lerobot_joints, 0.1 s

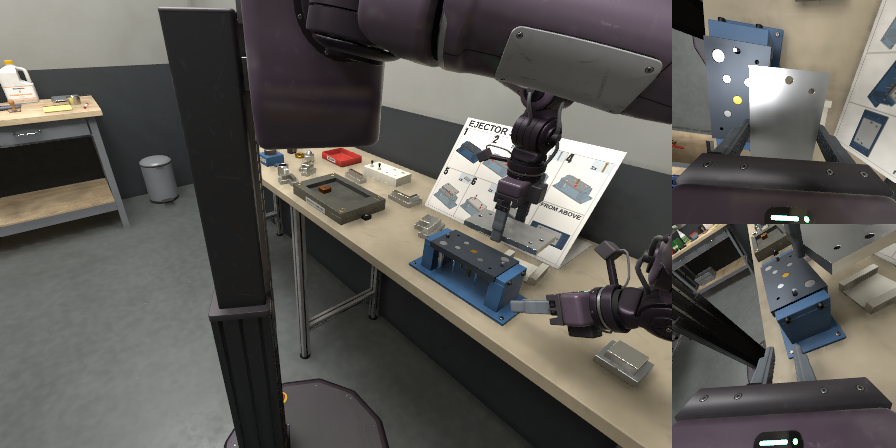R joints 78 41 -131 73 -27 58 -143, 409 -167 66, -39 72 -57, 92 28 -28, 26. L joints 84 10 -106 83 -72 -3 104, 464 -1 130, 0 0 -100, 86 52 0, 90. Torso joints 917. Base. Camera -7 -592 510, 13 86 -49, 99 -15 1
{"right_j1.pos": 78.1, "right_j2.pos": 40.8, "right_j3.pos": -130.9, "right_j4.pos": 73.2, "right_j5.pos": -26.9, "right_j6.pos": 57.5, "right_j7.pos": -143.2, "right_grip.pos": 23, "left_j1.pos": 84.4, "left_j2.pos": 10.0, "left_j3.pos": -105.9, "left_j4.pos": 82.6, "left_j5.pos": -72.2, "left_j6.pos": -3.4, "left_j7.pos": 103.8, "left_grip.pos": 82, "t1.pos": 916.6, "forward.pos": 0.0, "left.pos": 0.0, "turn_left.pos": 0.0}

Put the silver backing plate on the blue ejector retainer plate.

{"right_j1.pos": 78.1, "right_j2.pos": 40.8, "right_j3.pos": -130.9, "right_j4.pos": 73.3, "right_j5.pos": -26.8, "right_j6.pos": 57.4, "right_j7.pos": -143.2, "right_grip.pos": 23, "left_j1.pos": 84.4, "left_j2.pos": 10.9, "left_j3.pos": -105.3, "left_j4.pos": 86.8, "left_j5.pos": -73.1, "left_j6.pos": -4.7, "left_j7.pos": 106.0, "left_grip.pos": 73, "t1.pos": 917.1, "forward.pos": -0.1, "left.pos": -0.2, "turn_left.pos": 0.0}
